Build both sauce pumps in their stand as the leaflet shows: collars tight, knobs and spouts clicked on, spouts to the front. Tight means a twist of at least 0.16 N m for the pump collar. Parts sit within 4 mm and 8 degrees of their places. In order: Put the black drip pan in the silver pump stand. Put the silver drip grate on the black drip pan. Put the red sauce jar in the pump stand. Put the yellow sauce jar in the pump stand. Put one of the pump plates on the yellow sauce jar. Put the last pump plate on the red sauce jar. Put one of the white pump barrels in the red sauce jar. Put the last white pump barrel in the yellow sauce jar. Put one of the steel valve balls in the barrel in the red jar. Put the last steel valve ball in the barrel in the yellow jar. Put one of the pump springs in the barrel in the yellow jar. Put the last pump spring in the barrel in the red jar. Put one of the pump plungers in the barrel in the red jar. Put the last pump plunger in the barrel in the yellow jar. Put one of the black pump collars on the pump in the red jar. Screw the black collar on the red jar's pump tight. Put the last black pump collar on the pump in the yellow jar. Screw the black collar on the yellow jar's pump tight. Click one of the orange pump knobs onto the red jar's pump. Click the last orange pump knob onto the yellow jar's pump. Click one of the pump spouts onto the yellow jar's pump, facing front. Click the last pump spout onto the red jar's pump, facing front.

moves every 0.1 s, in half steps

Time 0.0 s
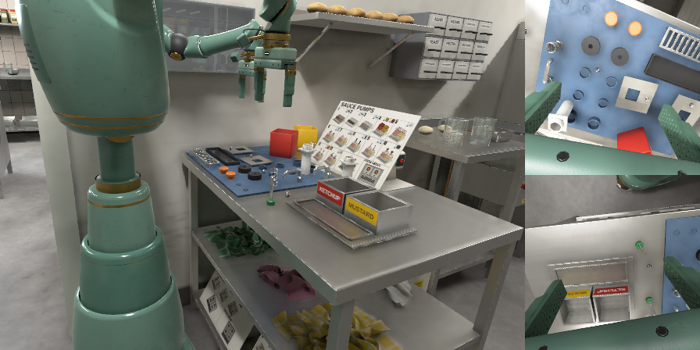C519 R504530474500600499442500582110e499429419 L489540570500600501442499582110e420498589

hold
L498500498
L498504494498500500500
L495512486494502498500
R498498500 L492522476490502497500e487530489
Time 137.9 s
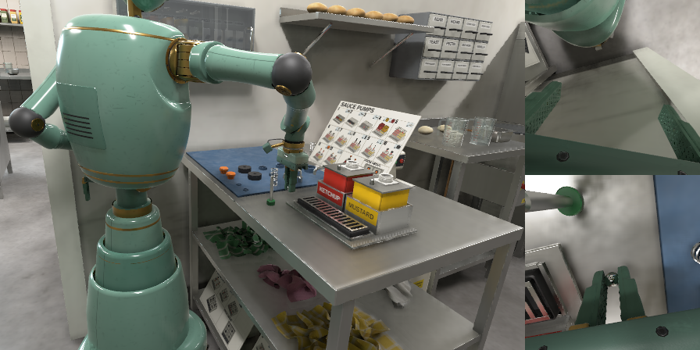C519 R525602515500600500454500589014e513510455 L347645573499600502400499500110e324557512

R535420450498508500500
R546424437498510500500
R555430430498512502500
R559434428500512500500e456494465
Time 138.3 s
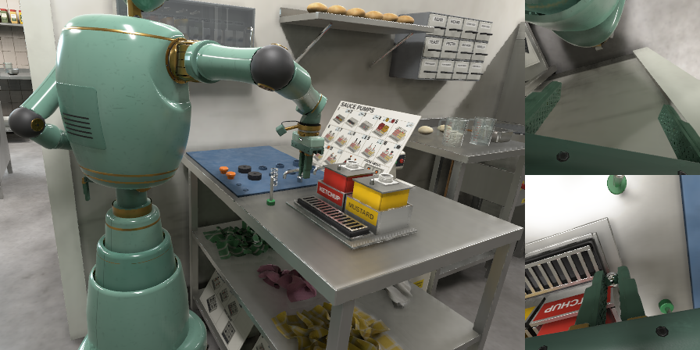C519 R535586502499600499460500592014e502507444 L347645573499600502400499500110e324557512

R565438429500514500500e466496474
R570442431498514500500e479496483
R578446435498514500500e496494496
R582450438498514500500e506494506
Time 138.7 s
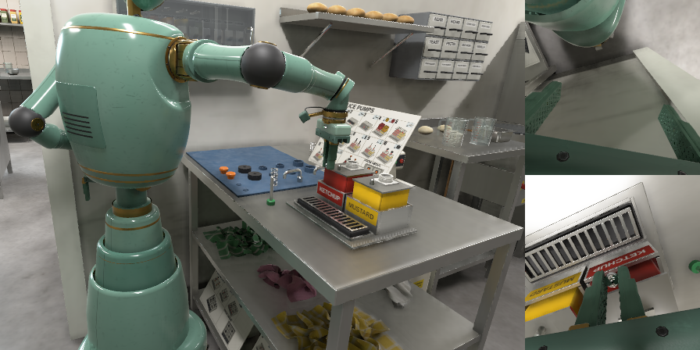C519 R550574488499600500470500595014e497506440 L347645573499600502400499500110e324557512

R586454442498514500500e519496515
R589458446498514498500e530500522
R595462451500514498500e540502531
R599472455500514498500
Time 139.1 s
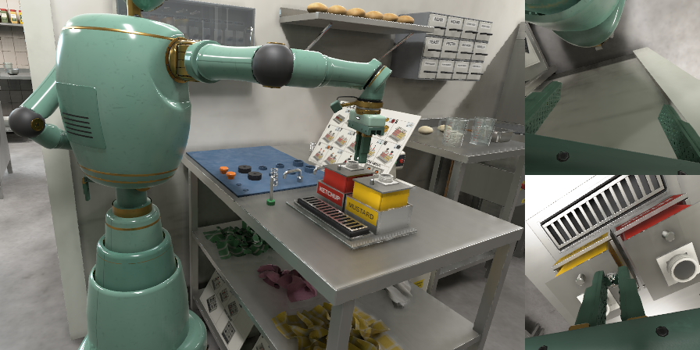C519 R569566477498600500479499598014e503506444 L347645573499600502400499500110e324557512

R598488465498514498500
R587504476498512498500
R553520486
R522528493498502496500
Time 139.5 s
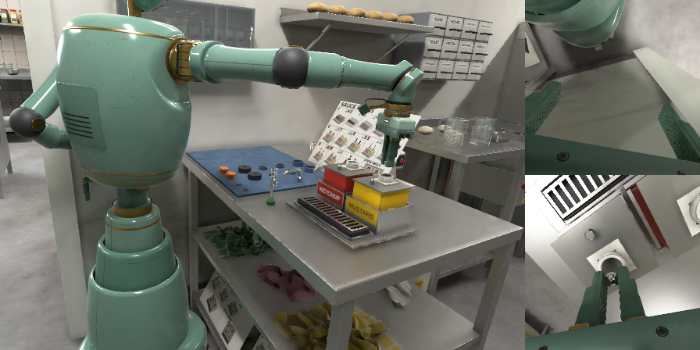C519 R583568473498600500486500599014e513507455 L347645574498600502400498500110e324557512

R504520496
hold
hold
hold
R500504502
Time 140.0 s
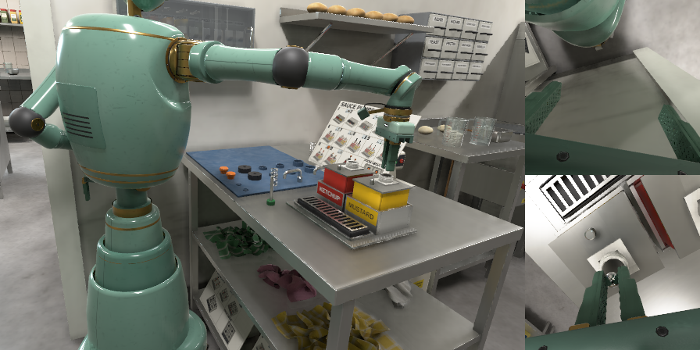C519 R583570472500600499486501599014e513507455 L347645573499600502400499500110e324557512

R498508502
R498512502
R500514500
R500514500
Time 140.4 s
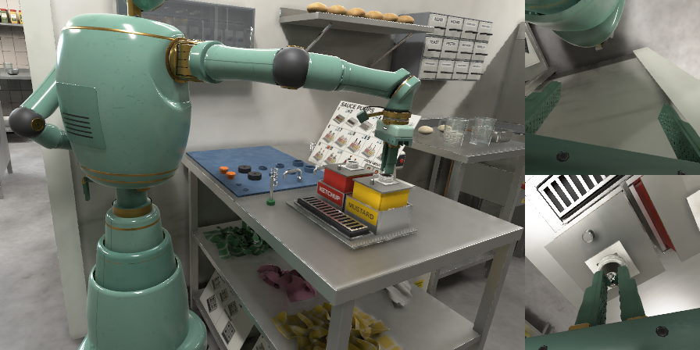C519 R583572473499600499486501599014e514507455 L347645573499600502400499500110e324557512

R498510502
hold
hold
hold
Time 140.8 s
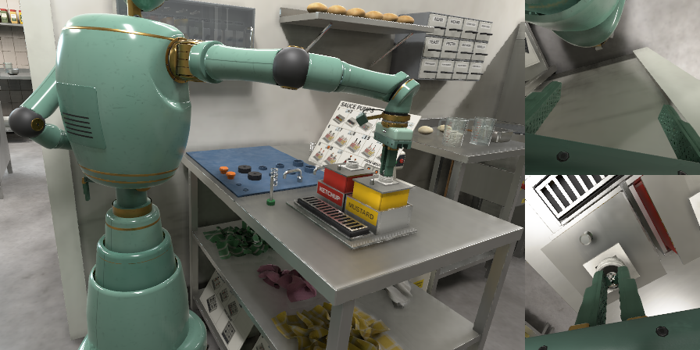C519 R583573473500600499486501599014e514507455 L347645573499600502400499500110e324557512

R500500500500500500515
R500500500500500500513
hold
hold
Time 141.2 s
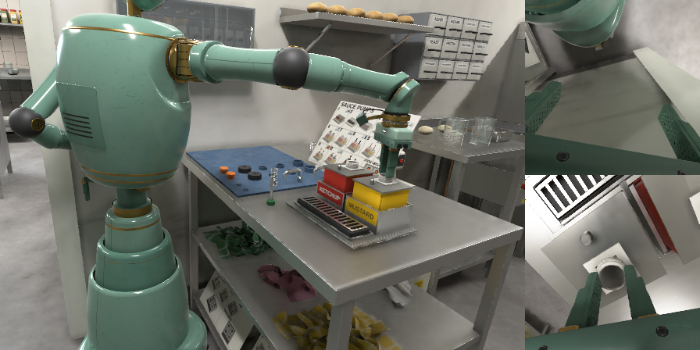C519 R583574473499600499486501599027e514507455 L347645573499600502400499500110e324557512

hold
hold
R500498500
hold
R500496500
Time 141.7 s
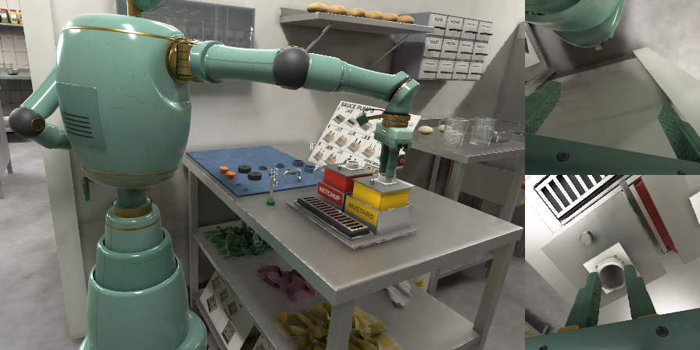C519 R583573473499600499486501599027e514507455 L347645573499600502400499500110e324557512

R500486500
R500472498500500500505
R498456498
R498454498500500498516
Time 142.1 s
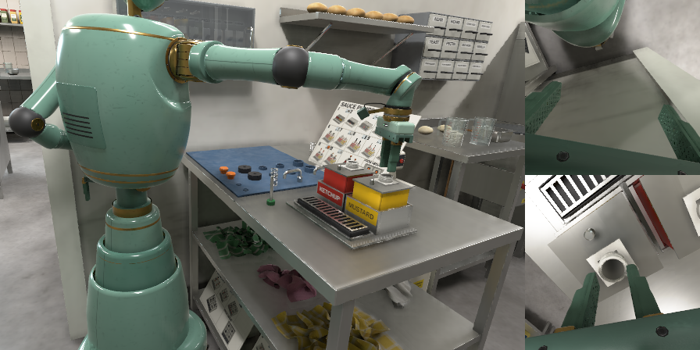C519 R583568473500600499486501599032e513507455 L347645573499600502400499500110e324557512

R500472500500502496500
R502490502502502496500
hold
R500500500500500498500
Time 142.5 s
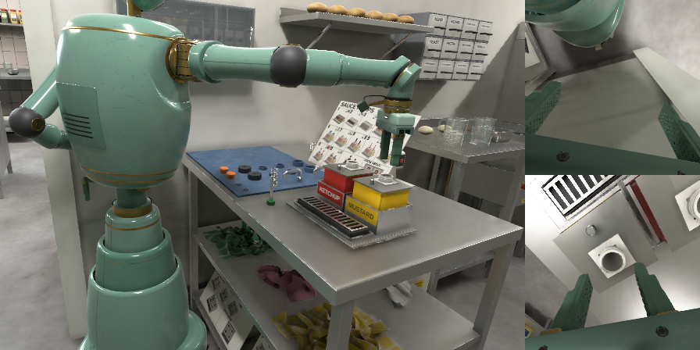C519 R583564473502600500487500599048e512506454 L347645573499600502400499500110e324557512

hold
hold
B500500502
B500500511
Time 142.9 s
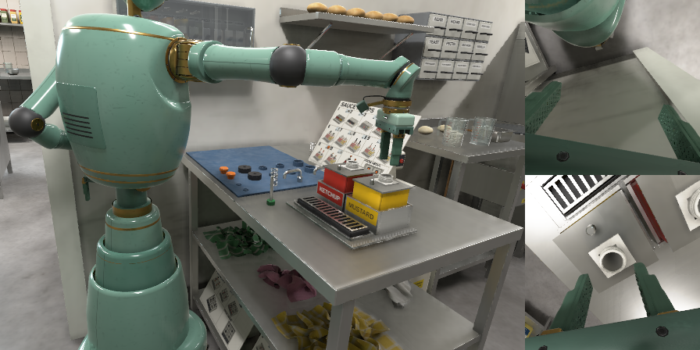C519 R583565473503600500487501599048e512506454 L346645573499600502400499500110e324557512

B501501525
B501501540
B501501552
B501501562
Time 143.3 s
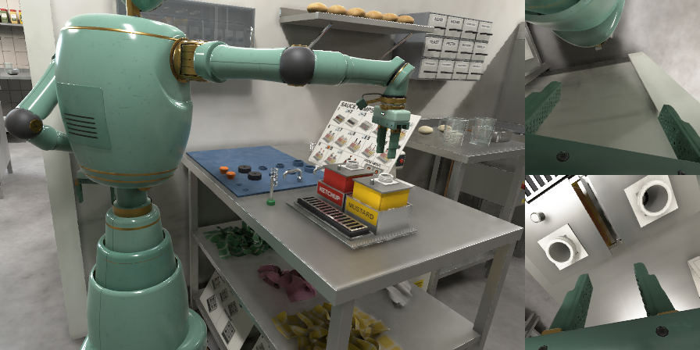C519 R588565494503600500476501597048e519506467 L341645569498600502401499489110e326557505

B501502570
B502502575
B502501576
B502501574
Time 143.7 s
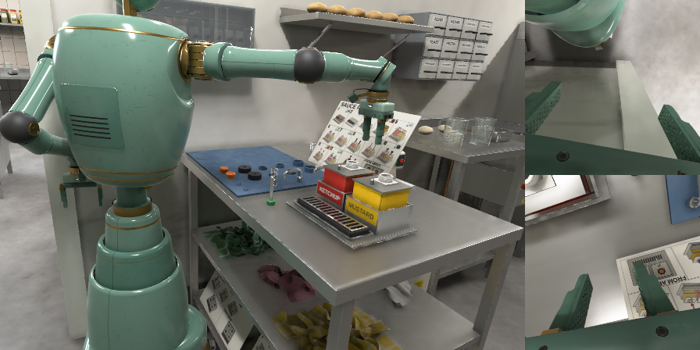C519 R589564531503600501459501591048e528506496 L334645559498600502404499471110e331557492

B501502568
B501502559
B501501547
B501500534
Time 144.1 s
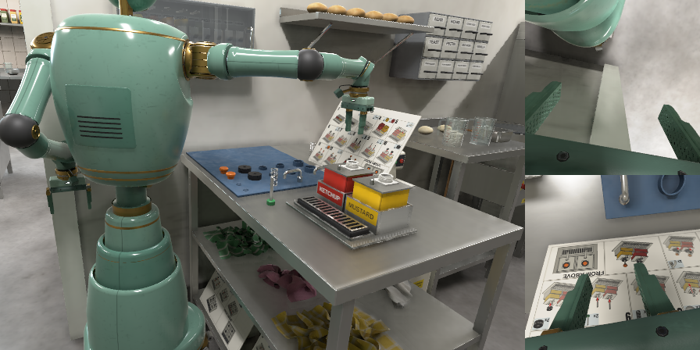C519 R584564571502600501441501581048e530506520 L328645547498600501412499453110e337557482

B500500519
hold
hold
hold
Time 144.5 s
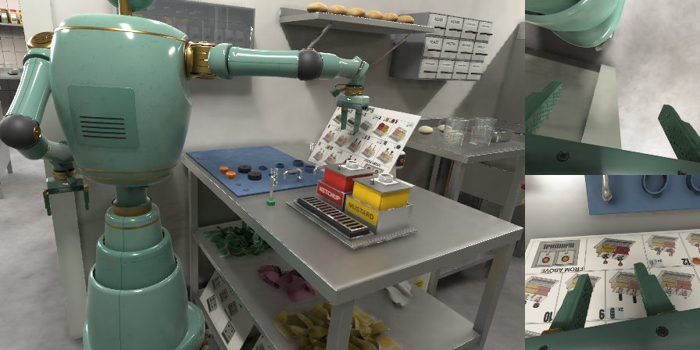C519 R582564577502600501439501579048e530506525 L327645545498600501414499450110e338557480

hold
R493498513502500498500
R482494525504502496500
R469488550505504492500
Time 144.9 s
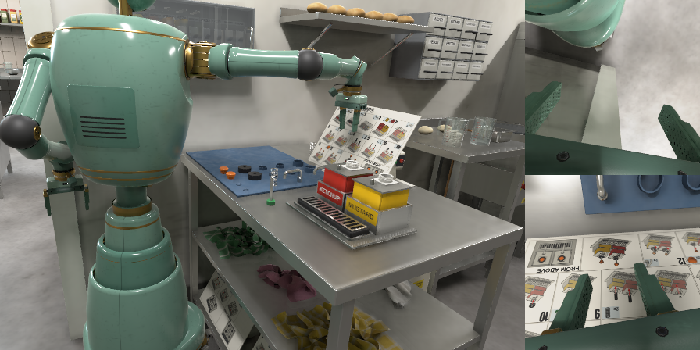C519 R581564580504600502439501579048e530506524 L327645545498600501414499450110e338557480

R461486575509506487500
R454490593511506485500
R455494601513506483500
R457500605513506483500
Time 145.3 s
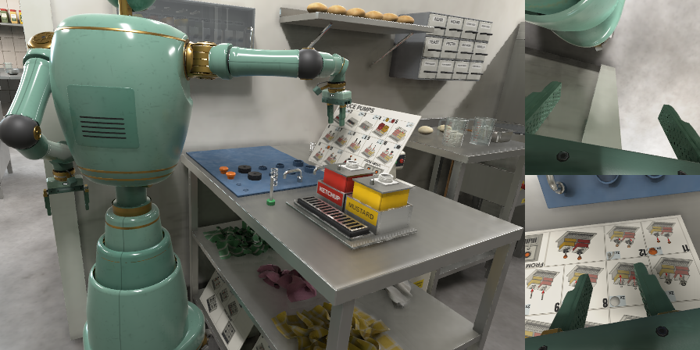C519 R572562597515599509443501582048e531505528 L327645545498600501414499450110e338557480

R461506607513506483500
R467510608513506483500
R475514608513506481500
R479518610513506481500
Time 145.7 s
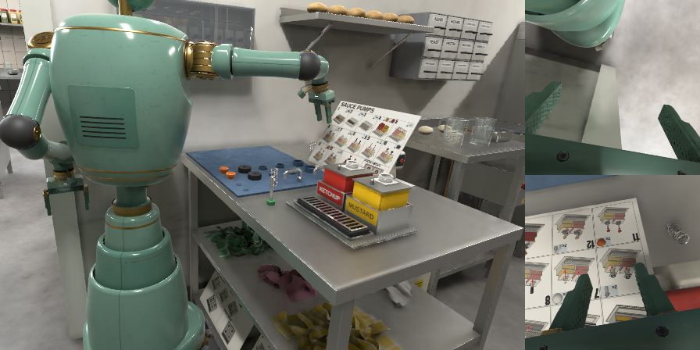C519 R566564617526595515446501584048e532507541 L327645545498600501414499450110e338557480

R485524607511506483500
R489528605511504483500
R495534603511504481500e480516588
R501540600511506481500
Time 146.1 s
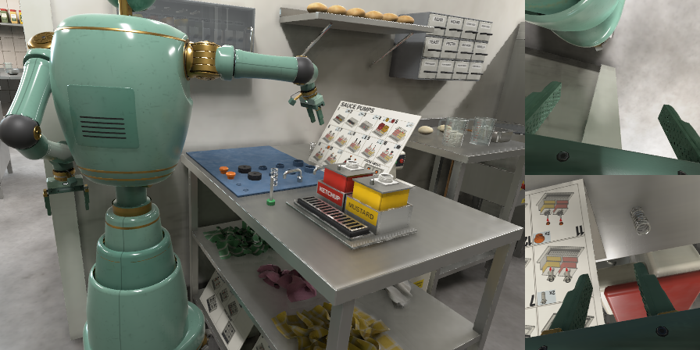C519 R563570640537590521450500586048e528511559 L327645545498600501414499450110e338557480

R506542594511506481500
R507564568507504487500
R507578542503502492500
R505568518502500496500
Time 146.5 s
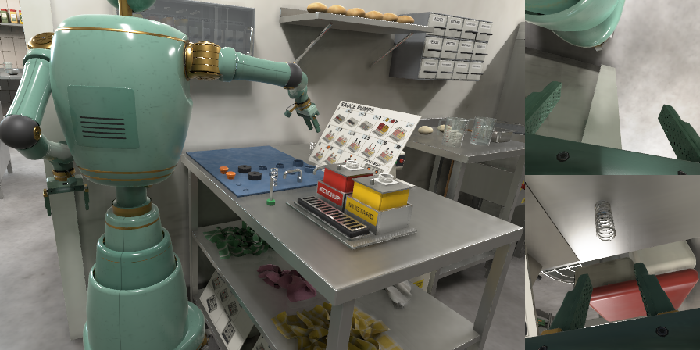C519 R563583658547585524453501588048e521518576 L327645545498600501414499450110e338557480

R502546506
R502522498
hold
hold
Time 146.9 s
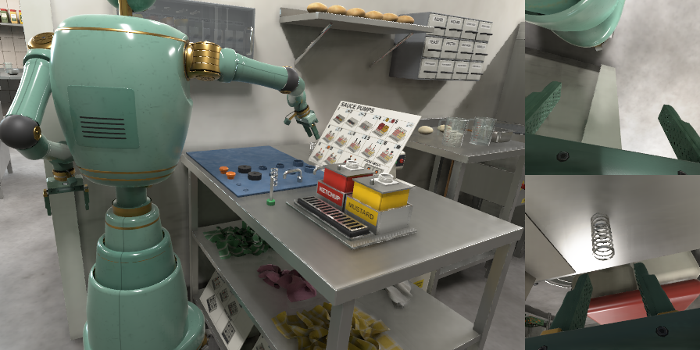C519 R563590659548584525453500588048e519521578 L327645545498600501414499450110e338557480

hold
R502506496
R501516492
R501530490
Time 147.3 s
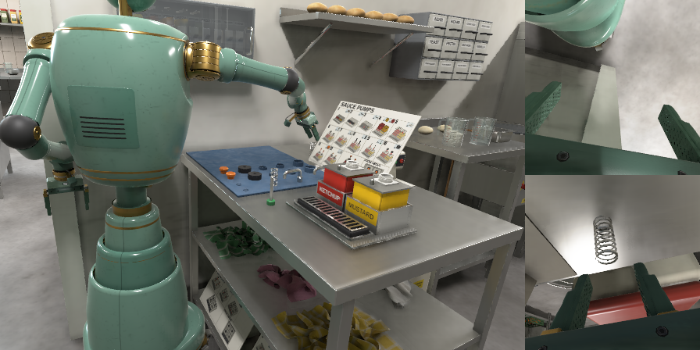C519 R564592658548584525453501588048e520521577 L327645545498600501414499450110e338557480

R499538490
R500532494
R500520498
R500508500
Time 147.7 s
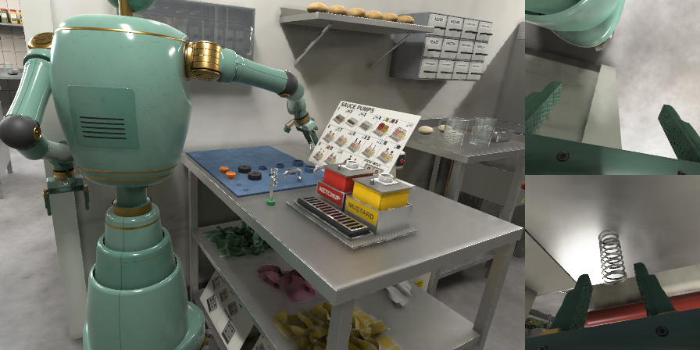C519 R564598657548584525453501588048e519524578 L327645545498600501414499450110e338557480

hold
hold
R498500500500500500460
R498500500500500500460
R500500500500500500466
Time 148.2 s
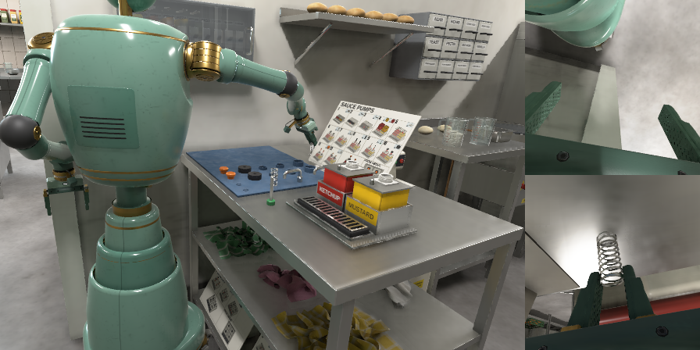C519 R564598657548584525453501588024e519524578 L327645545498600501414499450110e338557480

hold
hold
hold
R500484500
R500464498
